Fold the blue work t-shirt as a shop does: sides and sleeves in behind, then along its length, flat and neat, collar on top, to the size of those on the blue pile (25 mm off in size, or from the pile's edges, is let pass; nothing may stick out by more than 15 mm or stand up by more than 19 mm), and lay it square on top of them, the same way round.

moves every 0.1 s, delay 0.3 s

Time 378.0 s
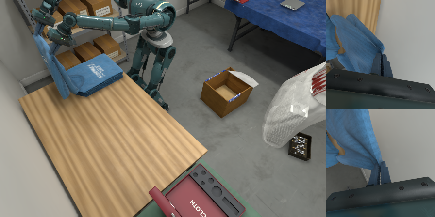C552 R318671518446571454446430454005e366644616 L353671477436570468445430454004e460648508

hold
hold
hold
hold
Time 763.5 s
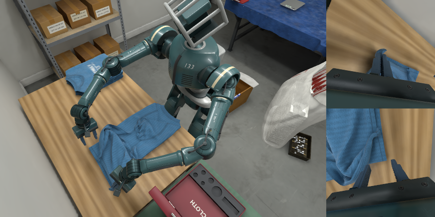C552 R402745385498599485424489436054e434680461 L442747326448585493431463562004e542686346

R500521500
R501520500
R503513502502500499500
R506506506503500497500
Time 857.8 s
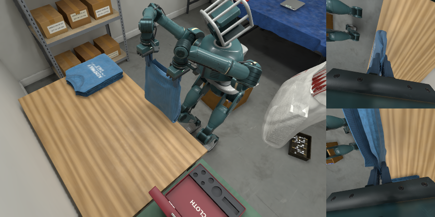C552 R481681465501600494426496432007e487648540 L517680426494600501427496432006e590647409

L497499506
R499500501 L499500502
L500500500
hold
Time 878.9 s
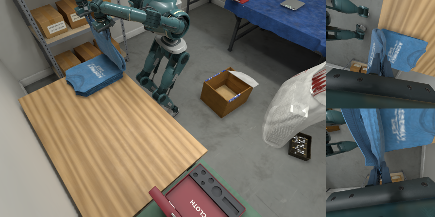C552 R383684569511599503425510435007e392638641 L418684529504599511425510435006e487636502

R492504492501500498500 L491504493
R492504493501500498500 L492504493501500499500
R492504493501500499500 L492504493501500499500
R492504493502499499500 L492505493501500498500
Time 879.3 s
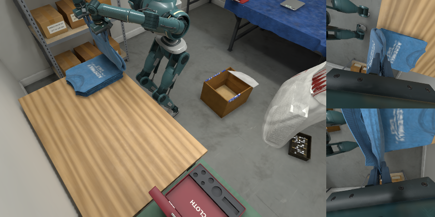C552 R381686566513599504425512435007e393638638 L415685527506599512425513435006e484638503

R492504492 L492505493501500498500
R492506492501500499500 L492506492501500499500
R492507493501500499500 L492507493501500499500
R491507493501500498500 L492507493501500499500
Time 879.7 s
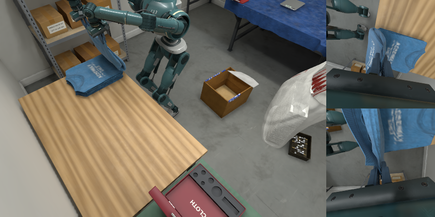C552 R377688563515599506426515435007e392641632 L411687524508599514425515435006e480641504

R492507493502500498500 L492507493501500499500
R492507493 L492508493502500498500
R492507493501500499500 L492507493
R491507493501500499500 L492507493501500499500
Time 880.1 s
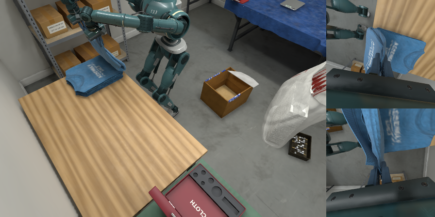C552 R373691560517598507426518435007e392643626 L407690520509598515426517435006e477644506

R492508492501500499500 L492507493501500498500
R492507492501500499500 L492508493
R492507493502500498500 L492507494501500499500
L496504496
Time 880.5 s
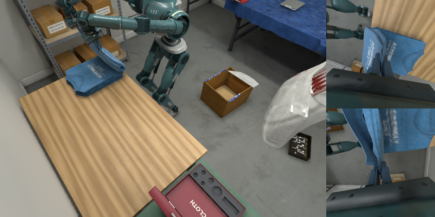C552 R370694557519598509426520436007e393647620 L404693517512598517426520436006e472648508

R499501499
hold
hold
hold
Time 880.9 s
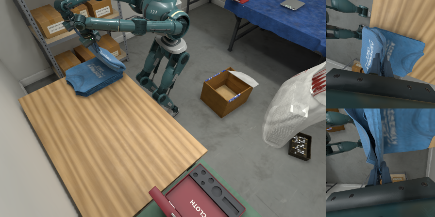C552 R367696555521597511427523436007e394651613 L401696515513597519426522436006e468651511

R500500500
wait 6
R501500501 L501500501 B501500500
R502500502 L502500502 B503501500
R503500503 L503500503 B504501500
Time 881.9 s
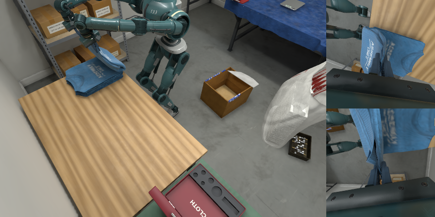C552 R367696555521597511427523436007e394651613 L401695515513597518426522436006e468651511

R504500503 L503500503 B505501500
R505499504 L504499504 B506500500
R505499506 L505499505e505494497 B507501500
R505500506 L506500506e507493496 B508501500
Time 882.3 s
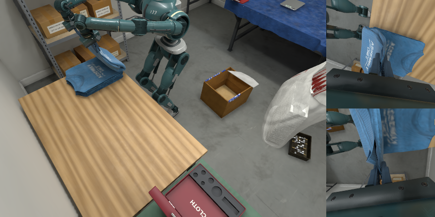C552 R367696555521597511427523436007e393650614 L402696515513597518426522436006e468651509

R507500506 L507500506 B509501500
R507500507 L507500506 B510501500
R507500509 L507500508 B511502500
R508500509 L508499509 B512502500
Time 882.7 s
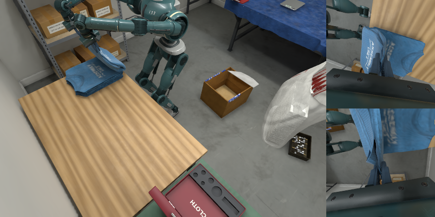C552 R367696555521597511427523436007e390649616 L402695515513597518426522436006e469649505

R509500509e499493514 L509499509 B513502500
R510500509 L509500509 B513502500
R510500510 L510500509 B514502500
R511500511 L511500510 B515502500
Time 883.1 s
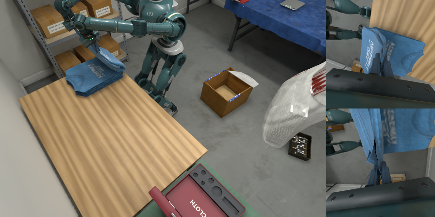C552 R367696555521597511427523436007e385647619 L401695515513597518426522436006e468647500

R510499511 L510499511 B515502500
R510500511 L510499511 B516502500
R512500511 L512499511 B516502500
R512500512 L512500511 B516502500
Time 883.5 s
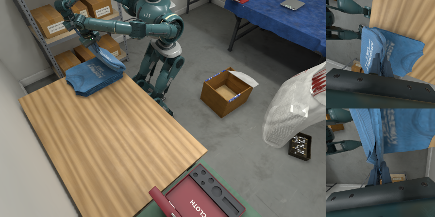C552 R367696555521597511427523436007e380645621 L401696515513597519426522436006e468645493

R512500512 L511500512 B517502500
R511499512500500500500 L512499512 B517502500
R511500512 L511500512 B517503500
R512500512 L512500512e507493499 B517503500
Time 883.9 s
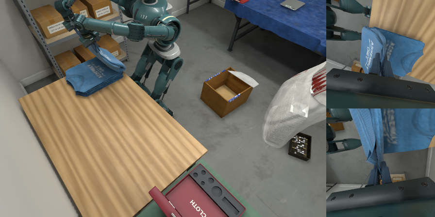C552 R367696555521597511427523436007e374643622 L401696515513597519426522436006e466643486

R512500512 L513500511 B517502500
R511500512 L512500511 B517502500
R511500512e502496513 L511500512 B517502500
R512500512 L511499512 B516502500
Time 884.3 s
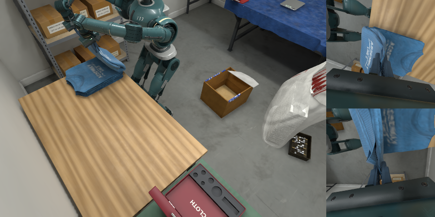C552 R367696555520597511427522436007e369643623 L401695515513597519426522436006e464641480

R512500511 L511499511 B516502500
R511499511 L511499511 B515503500
R510500510 L511500510 B515503500
R510500510 L511500510 B515502500
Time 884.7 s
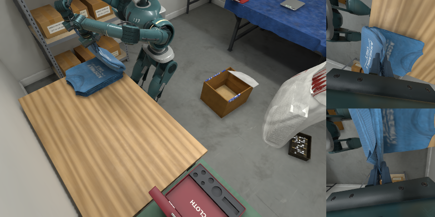C552 R367696555521597511427522436007e364642624 L401696515513597519427522436006e461639474

R510500510 L510500510 B514501500
R509500510 L508500509 B513502500
R509500509 L508499509 B512502500
R508499508 L509499508 B512502500
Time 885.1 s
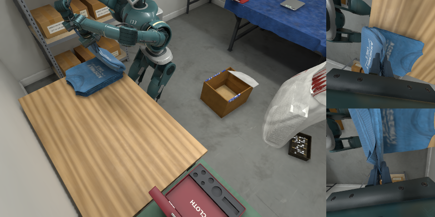C552 R367696554521597511427523436007e359642624 L401696515513597519427522436006e459638468

R507500508 L508500507 B511501500
R506500508 L507500507 B510501500
R506500506 L506500506 B509501500
R506500505 L505500506 B508501500
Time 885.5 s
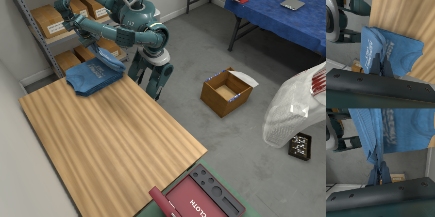C552 R366696554521597510427523436007e356642624 L401695515513597519427522436006e456637464

R505500505e503496504 L505500505e502495502 B507501500
R504500505e503496504 L504499504 B505501500
R504500504e501500503 L504499503 B504501500
L503500502 B504501500
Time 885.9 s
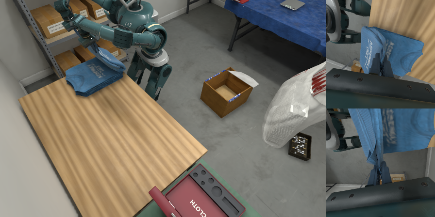C552 R366696554521597510427523436007e353642624 L400696515513597519427523436006e454637462

R501500501 L501500501
L500500501
R501499501
hold
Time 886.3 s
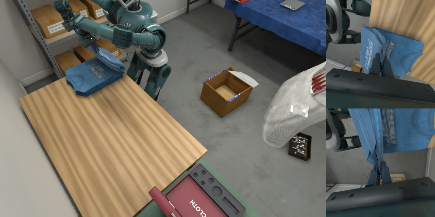C552 R366696554521597511427523436007e353642624 L401696514513597519427523436006e453635461

hold
L500500499
hold
hold
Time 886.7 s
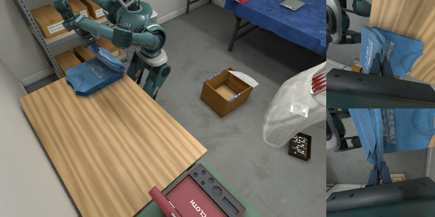C552 R367696554521597511427523436007e352642624 L401695515513597519427523436006e453635461

hold
R497503497501500499500 L497504497501500499500
R493507494 L494507494
R491509493502500498500 L492509493501500498500
R492508493502500498500 L492508494502500498500
R492508493 L492508494502500498500
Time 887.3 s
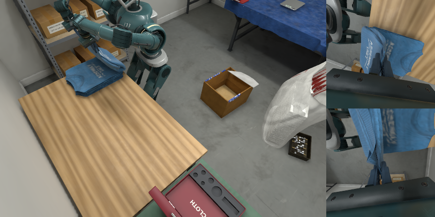C552 R366697554521597511427523436007e352642623 L400696514514597519427523436006e453636460

R492508493501500499500 L492508493501500498500
R492508493502500498500 L492509493501500498500
R492508493502500498500 L492509493502500499500
R493508493502500499500 L492509493502500499500
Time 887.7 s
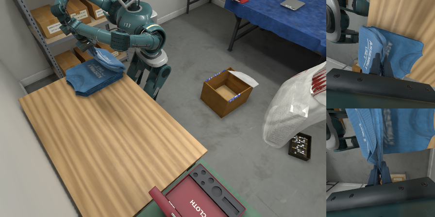C552 R362700551524596513427526437007e351643619 L397700511517596522427527437006e450639460

R493508493502500499500 L492508493501500498500
R492508493501500498500 L493508494501500498500
R492508494501500498500 L492508494502500498500
R493509494502500498500 L493509494
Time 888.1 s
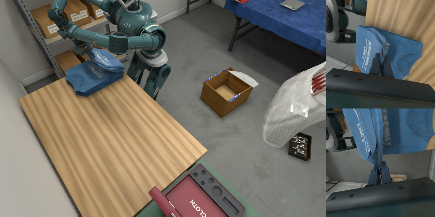C552 R359704548526595516428530437007e349645615 L393704508519595524428530437006e448643459

R493510494502500498500 L493510494502500498500
R493510494502500498500 L493510494502500498500
R493510494 L494510494502500498500
R493510494502500498500e499503489 L494510494502500498500
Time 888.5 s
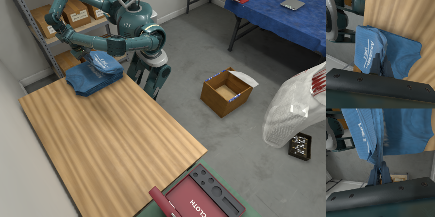C552 R356708545529594518429533438007e348647610 L390707506522594526429533438006e445646459

R493510494502500498500 L494511494502500498500
R493510494502500498500 L493510494501500498500
R494510494501500498500 L493510495501500498500
R494510494501500498500 L493510495502500498500
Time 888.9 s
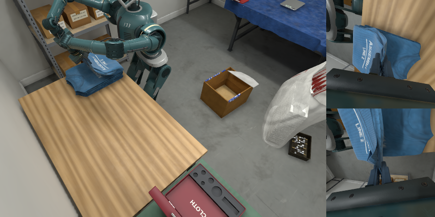C552 R353712543531593520430537439007e347650605 L387712503524593528430537439006e442651459

R494510494502500498500 L494511494502500498500
R493510494502500498500 L494510494502500498500
R493510494502500498500 L494510494502500498500
R494510494502500498500 L494510495502500498500
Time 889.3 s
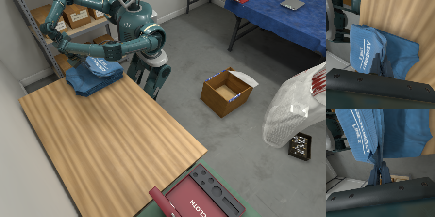C552 R350717540534591522431540440007e346653601 L384716501527591531431541440006e439655460

R495510495502500498500 L494511495502500498500
R495511496502500497500 L495511496502500497500
R494511496502500497500 L495511496502500497500
R494511495502500498500 L495511496502500498500
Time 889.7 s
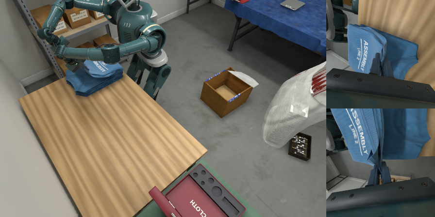C552 R347721538537589525432544441007e346656595 L381721498530589533432545441006e436659461

R495510495502500498500 L495511495502500498500
R495510495503500498500 L495510495502500498500
R494511495503500498500 L495511496502500497500
R494511495502500497500 L495511496502500497500
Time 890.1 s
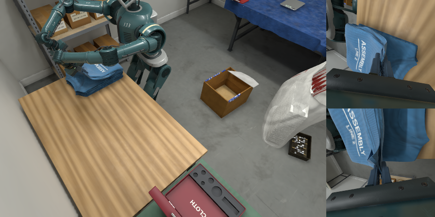C552 R345726536540587528434549443007e346660590 L379726497533587536434549443006e433664462

R495510496502500497500 L495510496502500498500
R497506497 L497506497
hold
L500500500500500500500
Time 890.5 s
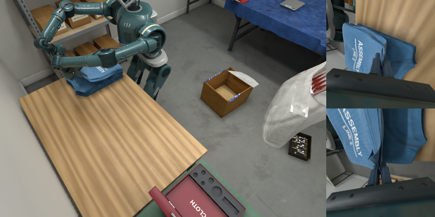C552 R342731534544584531436553445007e346665585 L377730494537585539436553444006e429669465

hold
R500500500
hold
R500500500
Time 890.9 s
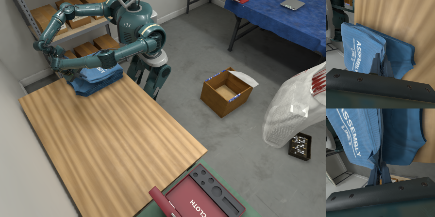C552 R342732533545584532437555445007e347667582 L376732494537584539437554445006e428671466

R499503499501500499500 L499503499501500499500
R498507498501500498500 L497507498502500498500
R497510497502500498500 L497510498502500497500
R497510497502500498500 L497510498502500497500
R497510497502500498500 L497509497502500498500
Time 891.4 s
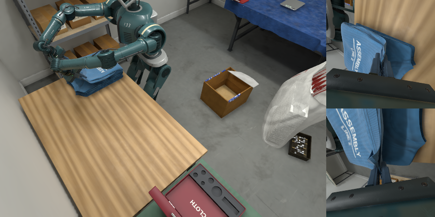C552 R341733533545583532437555445007e347668582 L376733493538583540437555445006e428671466

R497510498502500498500 L497509497502500498500
R497509498502500498500 L497509497502500498500
R497509498502500497500 L497509498502500497500
R497510497502500497500 L497509497502500497500
